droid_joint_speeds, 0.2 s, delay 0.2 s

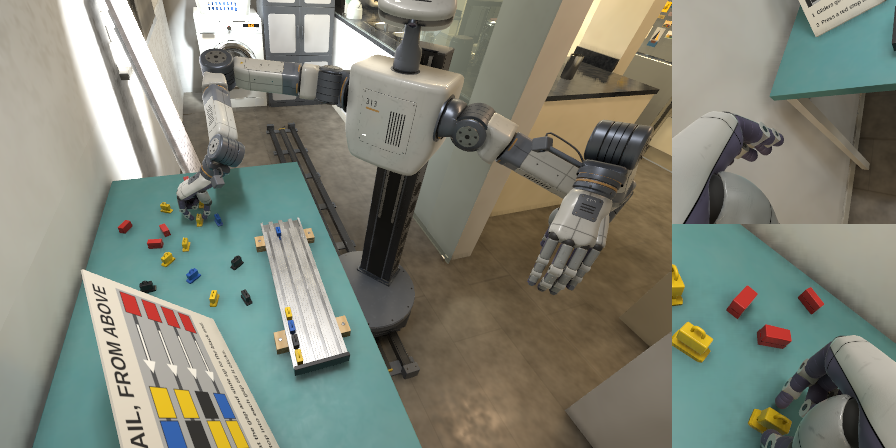R joints 99 58 -116 111 -129 80 -73, 549 -344 29, 0 0 -100, 69 -72 0, 10, tips 15 29 124, 15 65 125, 7 43 74, -10 40 66, -21 39 60. L joints -8 75 47 119 81 -96 18, 407 463 240, 0 0 -100, -100 0 0, 96, tips 15 12 123, 21 -106 124, 4 -106 125, -13 -107 122, -28 -104 102. Torso joints 653. Base. Camera 973 347 663, -66 -37 -66, -54 84 7

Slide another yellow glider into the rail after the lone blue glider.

[0.00, 0.00, 0.00, 0.00, 0.00, 0.00, 0.00, 0.98, 0.000, 0.005, 0.000, 0.000, -0.014, 0.000, 0.000, 0.000, 0.000, 0.000, 0.000, 0.000, 0.000, 0.000, 0.000, 0.00, 0.00, 0.00, 0.00, 0.00, 0.00, 0.00, 0.00, 0.000, 0.000, 0.000, 0.000, 0.000, 0.000, 0.000, 0.000, 0.000, 0.000, 0.000, 0.000, 0.000, 0.000, 0.000, 0.000, 0.000, 0.000, 0.00]
